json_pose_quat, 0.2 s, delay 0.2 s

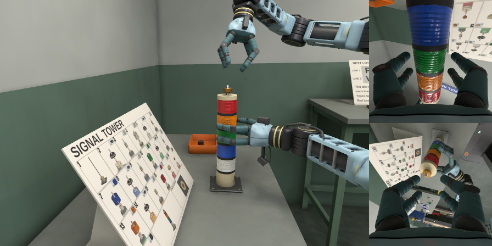R 501 -152 379, 15 38 -91, -97 -13 -21, 37, tips 18 -27 131, 19 26 130, -19 26 131, -19 -26 131. L 521 -117 188, 88 -48 0, 48 88 0, 76, tips 19 46 131, 19 -46 131, -19 -46 131, -19 46 131. Base. Camera 551 650 407, 13 -96 -25, -99 -13 -2
{"right": {"position": [0.501, -0.152, 0.379], "rotation": [0.199, -0.747, 0.631, 0.068], "gripper": 0.037, "thumb": [0.018, -0.027, 0.131], "index": [0.019, 0.026, 0.130], "middle": [-0.019, 0.026, 0.131], "ring": [-0.019, -0.026, 0.131]}, "left": {"position": [0.521, -0.117, 0.188], "rotation": [0.686, 0.173, 0.685, -0.173], "gripper": 0.076, "thumb": [0.019, 0.046, 0.131], "index": [0.019, -0.046, 0.131], "middle": [-0.019, -0.046, 0.131], "ring": [-0.019, 0.046, 0.131]}, "base": [0.000, 0.000, 0.000]}

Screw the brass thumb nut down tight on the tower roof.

{"right": {"position": [0.510, -0.109, 0.354], "rotation": [0.021, -0.913, 0.406, 0.001], "gripper": 0.038, "index": [0.019, 0.027, 0.131], "middle": [-0.019, 0.027, 0.131], "ring": [-0.019, -0.027, 0.131]}, "left": {"position": [0.476, -0.092, 0.189], "rotation": [0.686, 0.173, 0.684, -0.174], "thumb": [0.019, 0.047, 0.131]}}
